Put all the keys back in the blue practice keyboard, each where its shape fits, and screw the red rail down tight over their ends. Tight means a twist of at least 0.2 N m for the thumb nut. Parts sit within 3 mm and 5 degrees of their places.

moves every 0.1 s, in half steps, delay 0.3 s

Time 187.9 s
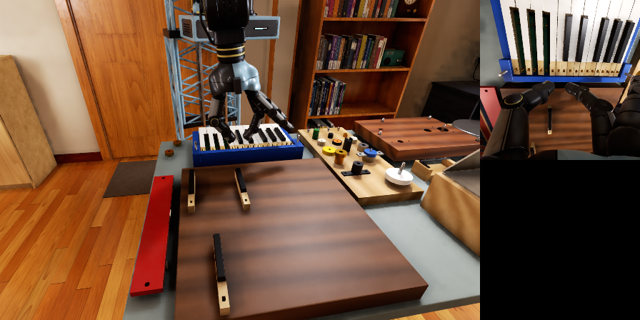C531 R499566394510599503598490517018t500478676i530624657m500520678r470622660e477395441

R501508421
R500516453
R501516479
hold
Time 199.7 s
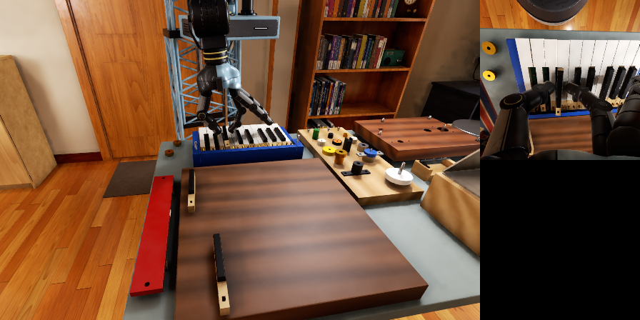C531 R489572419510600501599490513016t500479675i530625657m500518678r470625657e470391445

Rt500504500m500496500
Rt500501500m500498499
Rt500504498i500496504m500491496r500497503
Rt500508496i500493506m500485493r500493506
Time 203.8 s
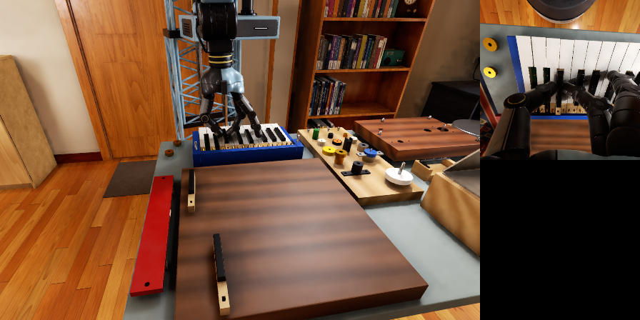C531 R489574418504600498599497517005t500484675i530594676m500513677r470594677e480392443

Rt500499500m500500499
Rt500498500i500502499m500501500r500502499
Rt500496500i500504498m500504500r500504498
Rt500496500
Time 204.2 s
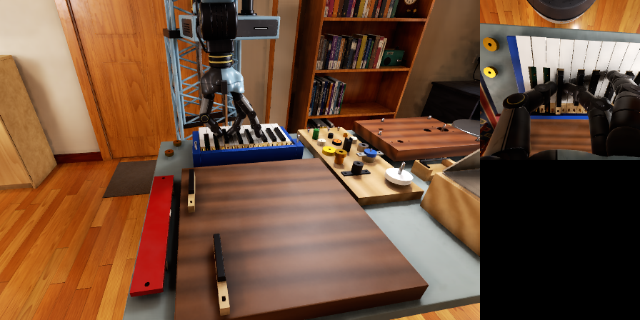C531 R489574418504600498599497517009t500483675i530594676m500515678r470594677e480392443

Rt500496500m500502500
Rt500498500i500513493m500501500r500513493
R500492500501500498500i500518490m500501500r500517490
R500478500503500495500i500515491r500516490
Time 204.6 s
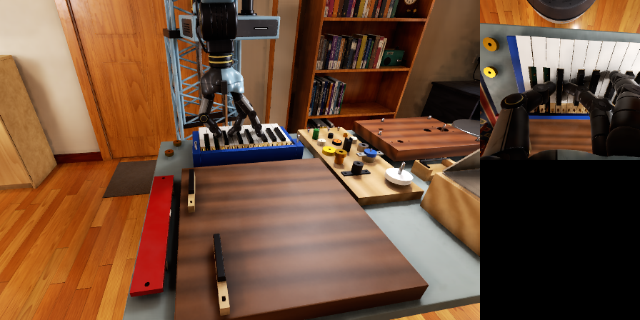C531 R489574418504600498599497517016t500479675i530597674m500518678r470598675e480392443

R498466499504500493500t500500501i500514490r500515489
R497462501505500491500r500511491e458474526
R500470500504498493500i500507495e466482521
Ri500505496e479492511
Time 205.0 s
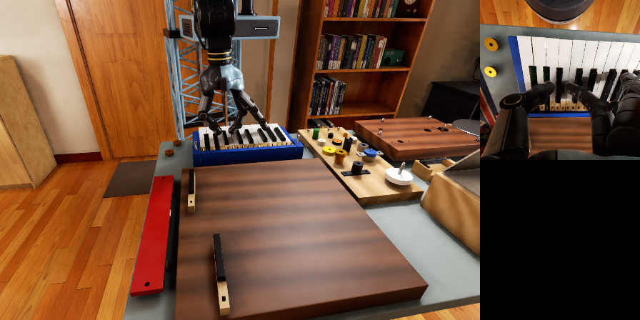C531 R489571418506600499598494517017t500478675i530614665m500519678r470615665e477391445

Rr500502498
hold
hold
hold
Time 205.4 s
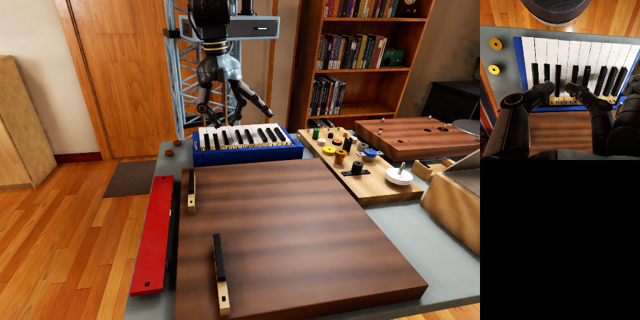C531 R489566419509600502598491517017t500478676i530624658m500519678r470624658e470387449

R499500483
R501500461
R502500428
R503500403
R502500389
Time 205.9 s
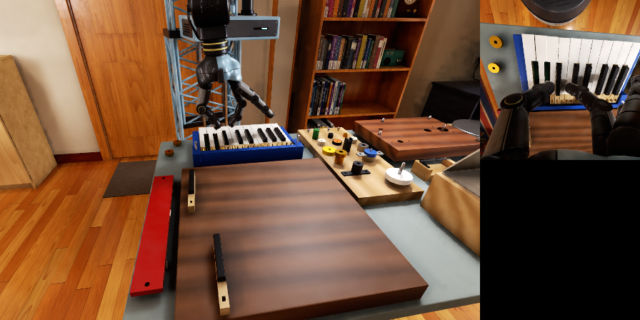C531 R489566416509600502598491517017t500478676i530625657m500519678r470624657e470387448

R502502386e505536465
R503502384e508538465
R505500385e506542464
R502500386e503544464
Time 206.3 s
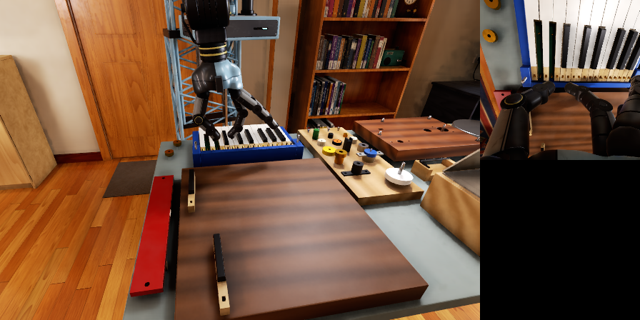C531 R489566396509600502598491517017t500478676i530625657m500519678r470624657e470393443

R502500386e504548463
R502502386e504552463
R505502385e505556461
R503500387e505560461
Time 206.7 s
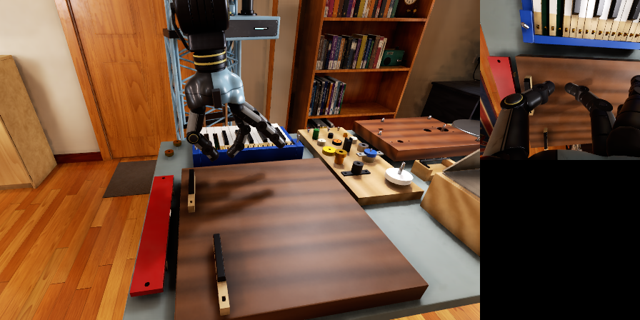C531 R490566368509600503598491517017t500478676i530625657m500519678r470624657e471405433

R503500387e507566462
R502502386e507574462
R502502386e508580460
R502500389e508586460
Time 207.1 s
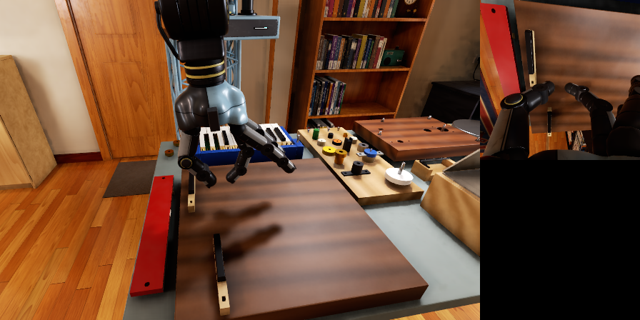C531 R490566347509600503598491517017t500478676i530625657m500519678r470624657e472414427

R503504399e509588466
R503512427e508574475
R502520459e505552484
R500514484e500524493
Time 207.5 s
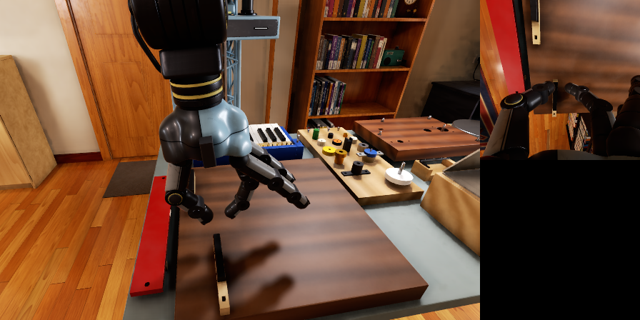C531 R491566323509600503598491517017t500478676i530625657m500519678r470624657e473432418

R500506496e501504498
Re502496501
hold
hold
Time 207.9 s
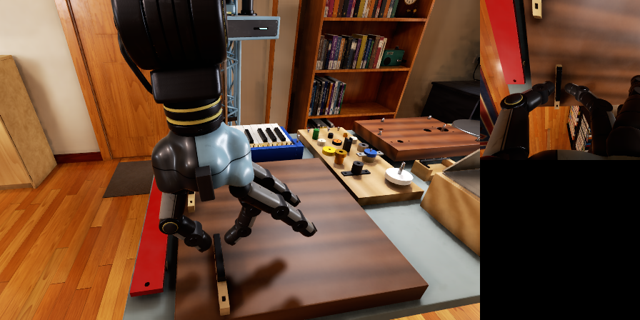C531 R491569315509600502598491517017t500478676i530625657m500519678r470624657e475445414

hold
R501506503
R500512504
R500520504
R499522502
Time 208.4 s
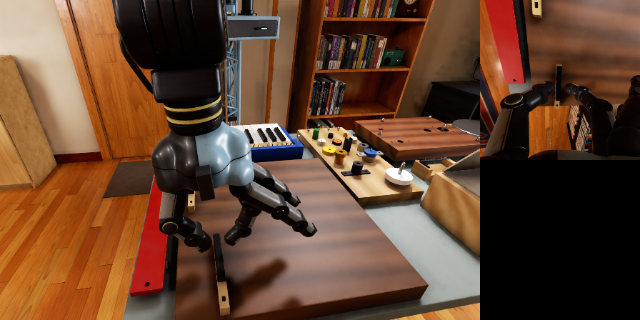C531 R491569315509600502598491517017t500478676i530625657m500519678r470624657e475444414

R500518500
R501510498
R500504500
hold
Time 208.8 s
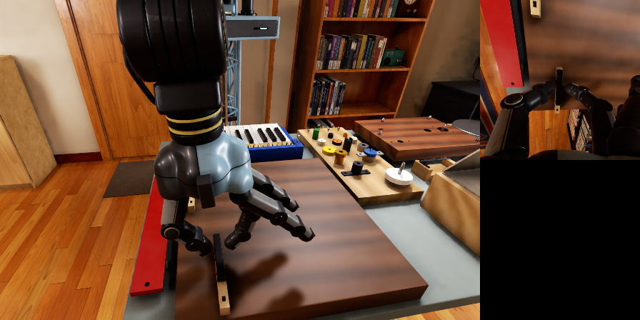C531 R491573316509600502598491517017t500478676i530625657m500519678r470624657e475446414

hold
hold
Rt500504500m500497500
Rt500505500m500496500
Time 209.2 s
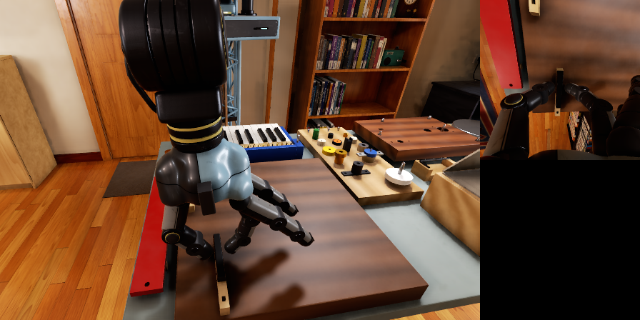C531 R491575315509600502598491517017t500478676i530625657m500519678r470624657e475447413

Rt500505500
Rt500505500m500496500
Rt500505500m500496500
Rt500501500m500499500
Rt500505498i500497502m500493497r500497503
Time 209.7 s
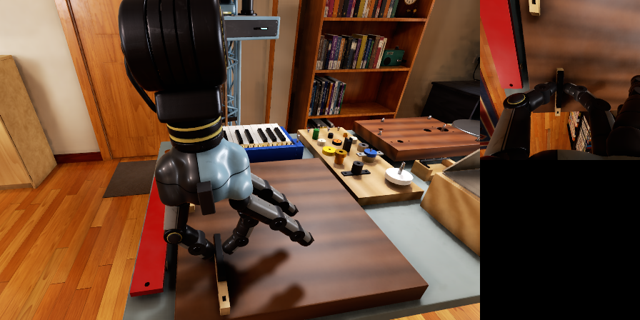C531 R491575315509600502598491517009t500483676i530625657m500516678r470624657e475447413

Rt500509496i500493506m500486494r500494505
Rt500511494i500492506m500483492r500493506
Rt500511495i500492506m500484493r500492506
R500490500t500511495i500492506m500483493r500492506
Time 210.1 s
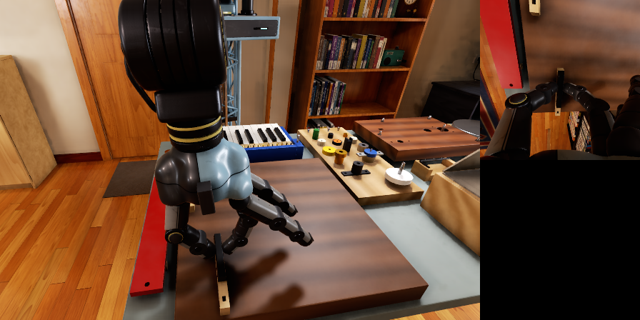C531 R491575315509600502598491517007t500484676i530623658m500515678r470623658e475447413

R500476500i500492505r500492506
R499454509i500492505r500492505
R498436527i500492505r500492505
R495440553i500493504r500492505
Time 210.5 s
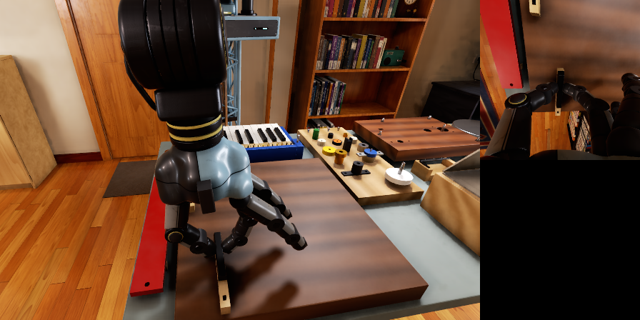C531 R491573315509600502598491517005t500485675i530611667m500514677r470612666e475446414

R494468583i500493504r500492505
R492492601i500493504r500492504
R491498610
R489496613i500494503r500496502
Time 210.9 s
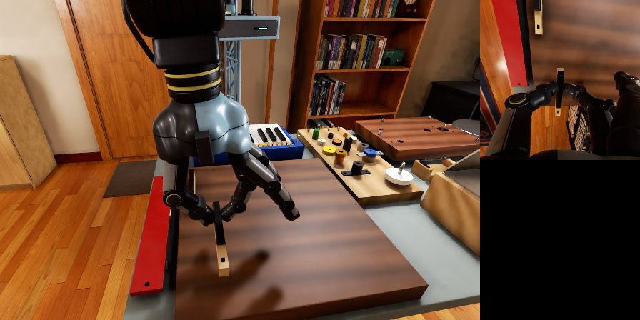C531 R490562326509600501598491517005t500485675i530602672m500514677r470603673e473428420

R490498616501500498500r500497501
R490500616e493432542
R488500615
R490498616
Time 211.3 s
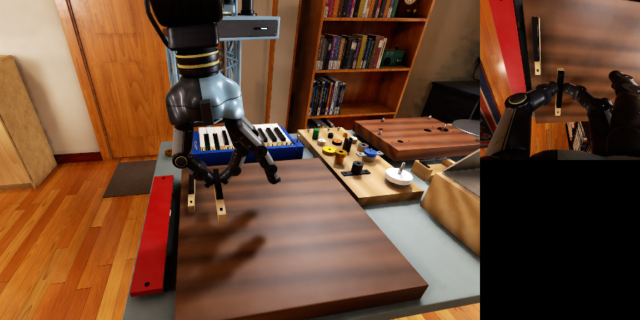C531 R488562347509600501598491517005t500485675i530596675m500514677r470597675e471415427

R490498616
R490498616502500501500
R491500614
R489500613
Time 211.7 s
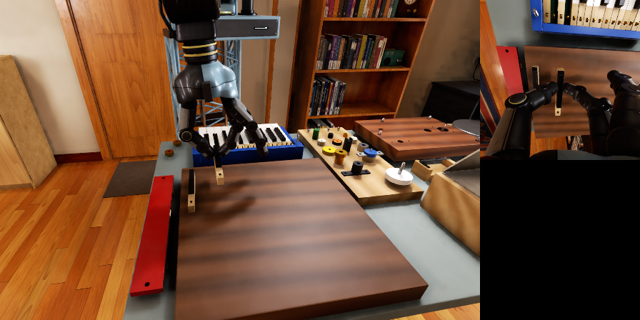C531 R486562371510600500598490517005t500485675i530595676m500514677r470595676e469401436

R489498613
R489500613
R491504607
R492512586
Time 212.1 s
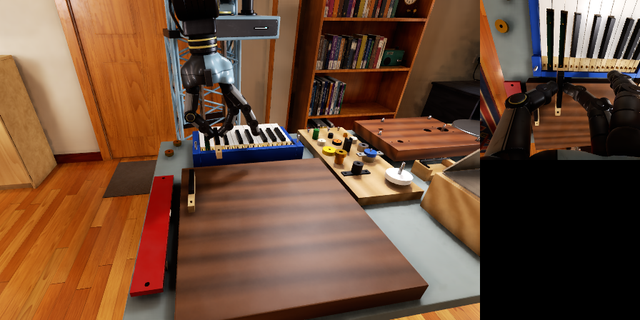C531 R484562396509600500598491517005t500485675i530595676m500514677r470595676e467391445

R496524552
R499528521
R501520503500500500500
R500508500
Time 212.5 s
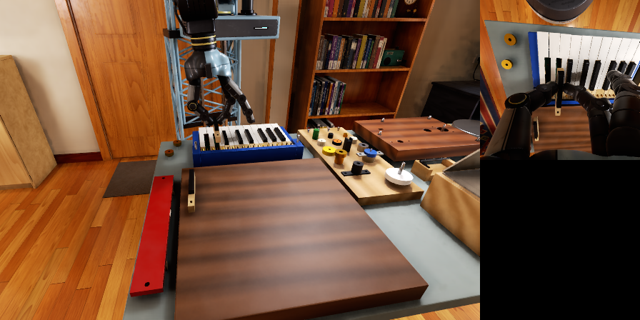C531 R482564416509600500598491517005t500485675i530595676m500514677r470595676e465386451

hold
hold
hold
hold
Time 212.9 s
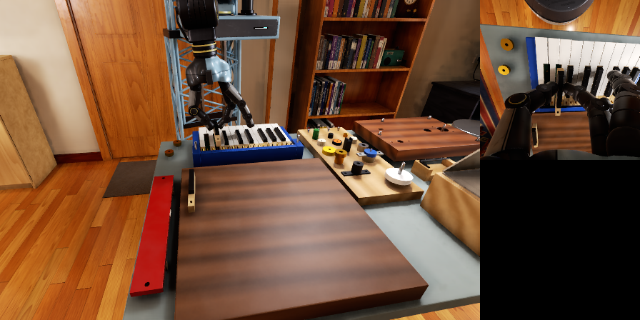C531 R482568417509600500598491517005t500485675i530595676m500514677r470595676e465388448

hold
R499504502504500498500
R496508502507498497500
R496512502
R497514501
R500514500
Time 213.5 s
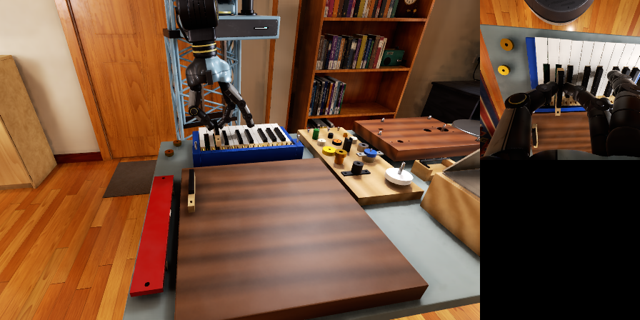C531 R482568418510599501598490517005t500485675i530595676m500514677r470595676e464389448

R499512497
R501510498
R500510500
R500508500
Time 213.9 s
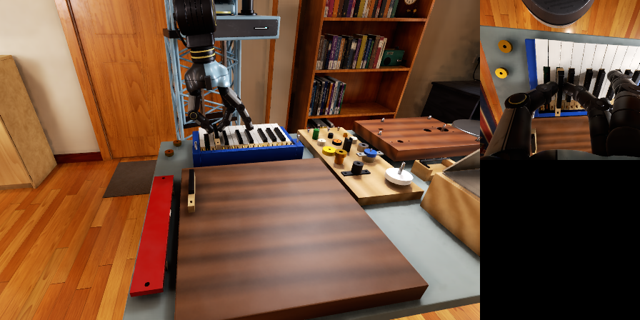C531 R482571418511599503598489518005t500485675i530595676m500514677r470595676e462391445

hold
hold
hold
Rt500506498m500491497
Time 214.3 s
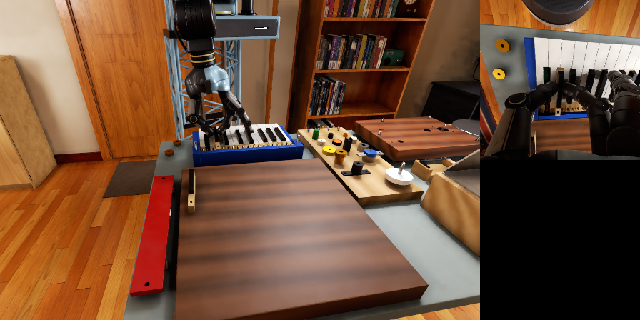C531 R482573417511599503598489518005t500485675i530595676m500514677r470595676e462393443

Rt500501500m500499500
Rt500499500m500501500
hold
Rt500499499m500500499
Rt500499499m500501499
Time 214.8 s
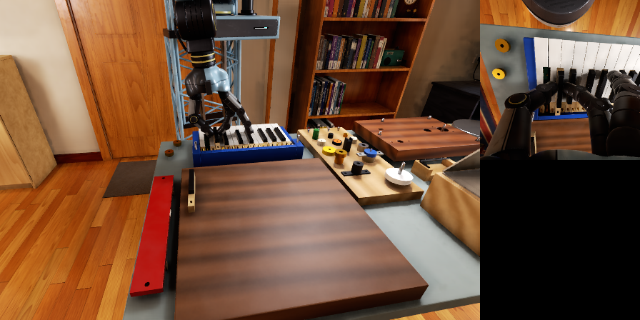C531 R482573417511599503598489518007t500484676i530595676m500515678r470595676e462393443

Rt500496500m500503500
Rt500496500m500503500
Rt500496500i500511494r500511494
Ri500517491r500520489
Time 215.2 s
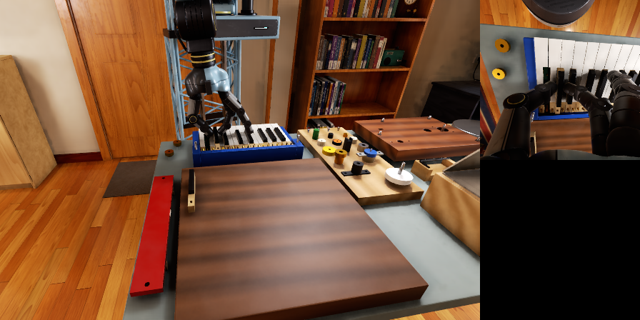C531 R482573417511599503598489518011t500482675i530595676m500517677r470595676e462393443

R500492500i500517490r500520488
R500476500i500515490m500501501r500514490
R497468482i500513491r500511491
R492472448i500510493r500508494e504490512
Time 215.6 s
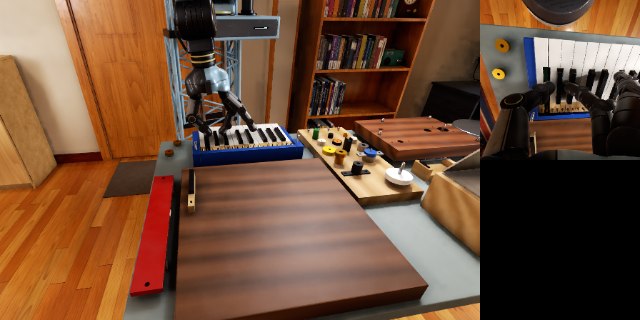C531 R482573417511599503598489518017t500479675i530607670m500519677r470609669e462393443

R488482420500502500500i500506495r500506496e503506495
R486492405
R483498398499502502500
R484502396
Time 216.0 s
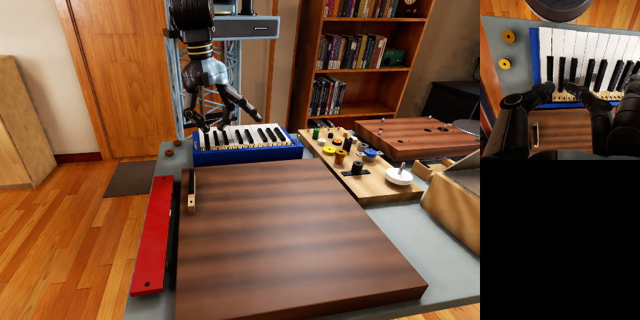C531 R481567410511599503598489518018t500479675i530623659m500520678r470623658e462390447

R486502397497502501500
R484500396
R482500400497502501500
R486502405
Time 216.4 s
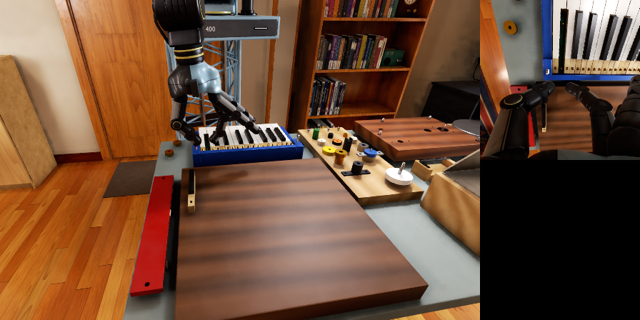C531 R477567389510599503598490516018t500479675i530624657m500520678r470624657e462395442

R490508424
R493516454
R495518481
hold
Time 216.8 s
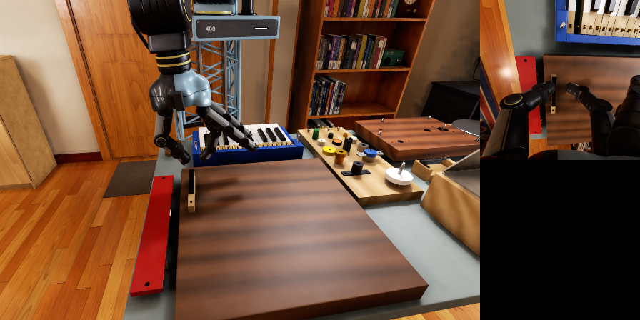C531 R474567368510599502598490515018t500479675i530624657m500520678r470624657e460404435

hold
R500500500
hold
hold
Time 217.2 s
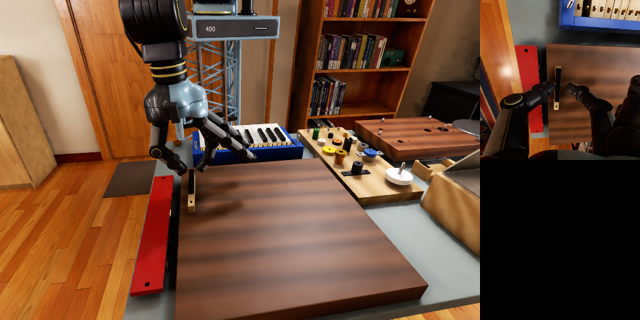C531 R473569364510599502598490515018t500479675i530624657m500520678r470624657e460408432

hold
R498506499
R498514496500502500500
R499520497
R501522498
R500518500
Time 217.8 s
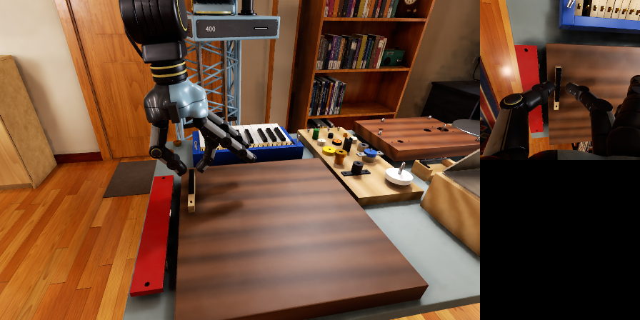C531 R473570364510600501598490515018t500479675i530624657m500520678r470624657e460409431

R500512500
hold
hold
hold
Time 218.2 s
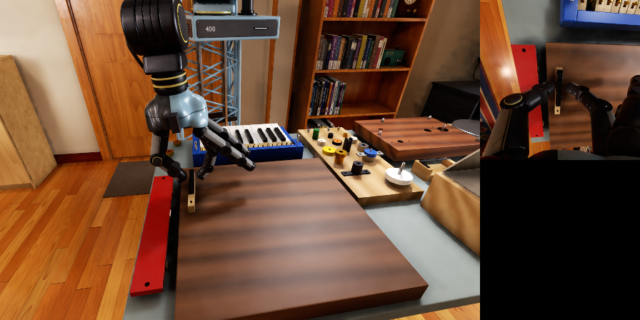C531 R473574363510600502598490515018t500479675i530624657m500520678r470624657e459412429

Rt500502501m500496500
Rt500504501m500494500
Rm500494500
Rt500505500m500494500
Rt500506500m500494500
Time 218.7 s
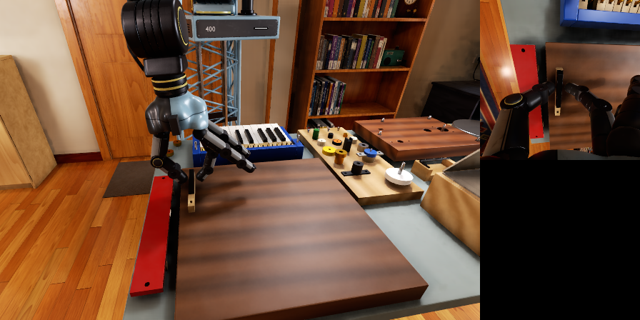C531 R473575363510600501598490515015t500479676i530624657m500518678r470624657e459412429

Rt500503499m500496498
Rt500506497i500496503m500490495r500498502
Rt500510495i500493506m500484492r500494505
R500494500t500512495i500492506m500482492r500491508
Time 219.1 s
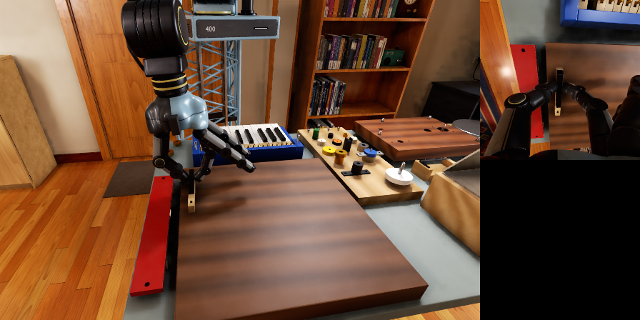C531 R473575363510600501598490515007t500483677i530624657m500514679r470624657e459412429

R500480500i500492506m500482492r500492507
R500458504i500492506r500492506
R499434509i500492505r500493505e511452532
R501432529i500492505r500495503e510442541
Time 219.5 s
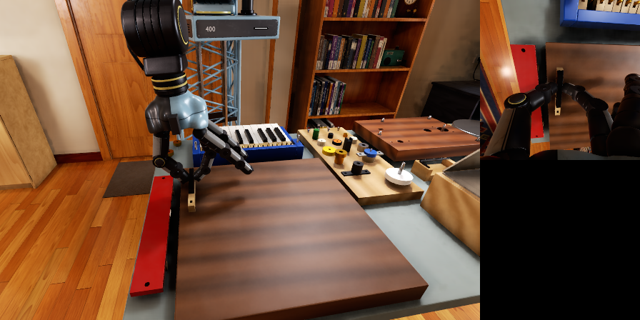C531 R473574363510600501598490515005t500484676i530617663m500512678r470618663e460412429

R505454564500498500500i500492505
R503480591i500492505r500502499
R503492603i500492505
R505498606i500493504r500504497
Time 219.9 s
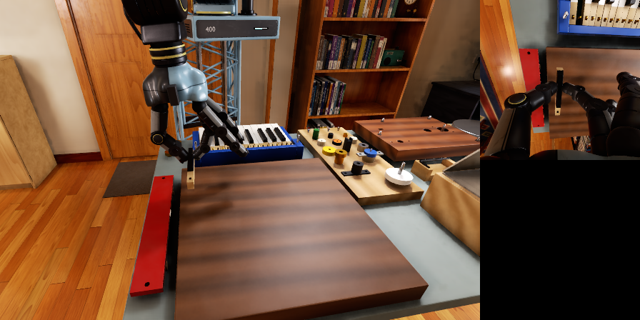C531 R473562368510600501598490515005t500484676i530607670m500512678r470605672e461403436

R507500607500498500500
R505498606
R503498605
R503504598
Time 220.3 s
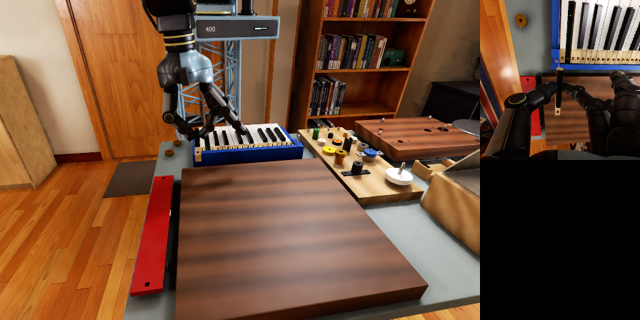C531 R474561392510600500598490516005t500484676i530598675m500512678r470604673e460390447

R504516585502498501500
R504526559
R502532527
R500528504
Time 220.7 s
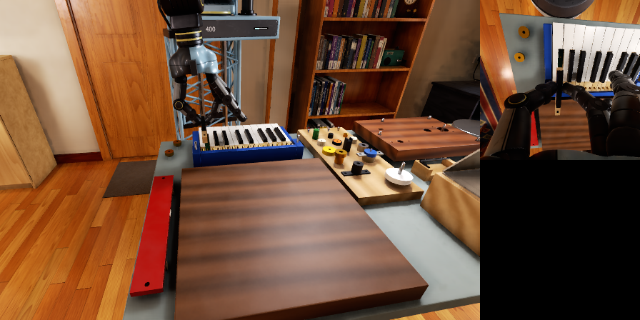C531 R475561411510600500598491516005t500484676i530597676m500512678r470602674e459385452

R498516499
R500506500
hold
hold
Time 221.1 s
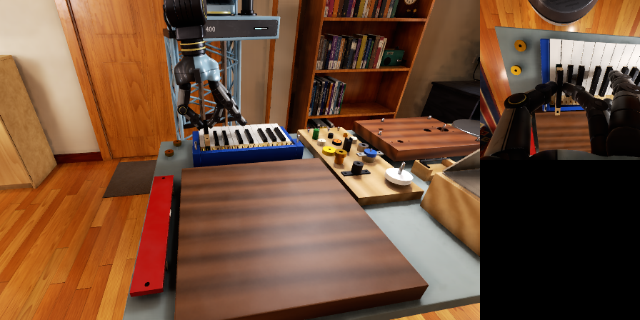C531 R475567416509600501598491517005t500484676i530597676m500512678r470602674e460388449

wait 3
R500504500503500499500
R502508501
R502514501503500499500
R502514501
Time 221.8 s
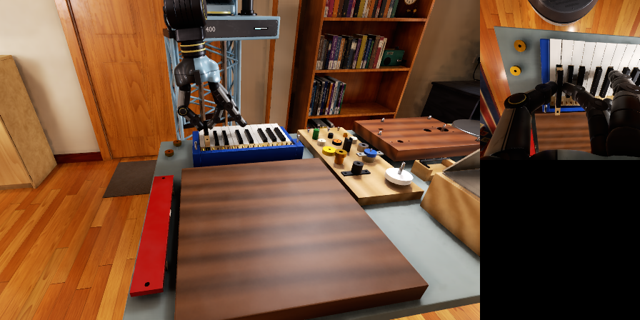C531 R475568416509600501598491517005t500484676i530597676m500512678r470602674e460388449

R500512500
R499510497
R499512497
R500512500
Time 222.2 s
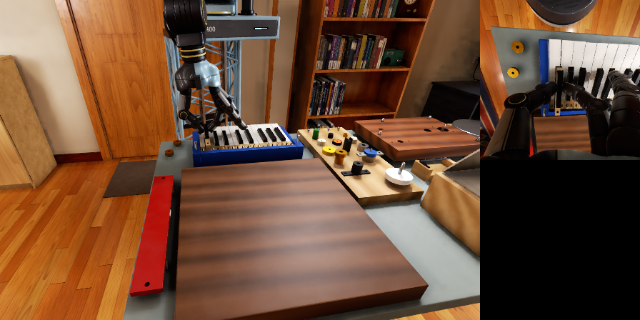C531 R476571416510600503598490517005t500484676i530597676m500512678r470602674e459391446

hold
hold
R500500500
hold
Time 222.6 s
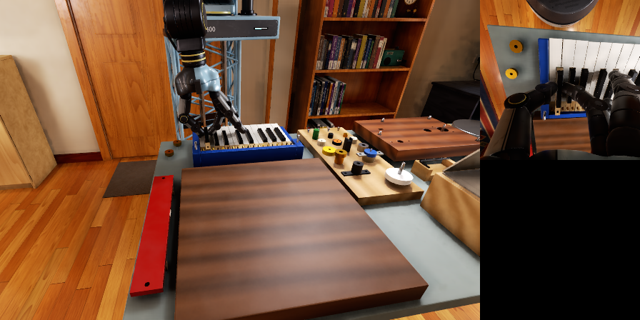C531 R475573416510600503598490517005t500484676i530597676m500512678r470602674e459393444

Rt500509497m500487495r500505497
Rt500503499m500495498r500502499
Rt500499500m500501500r500501500
Rr500499501
Rt500499500
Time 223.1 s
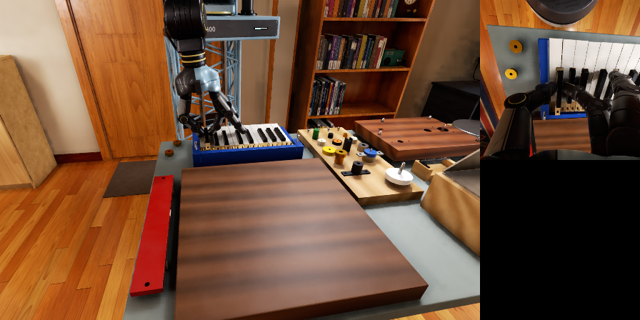C531 R475573416510600503598490517005t500484676i530597676m500512678r470602674e459393444

Rt500499500m500500499
Rt500497500i500505497m500503500r500504497
Rt500495500i500512493m500506500r500509494
Ri500516490r500515490
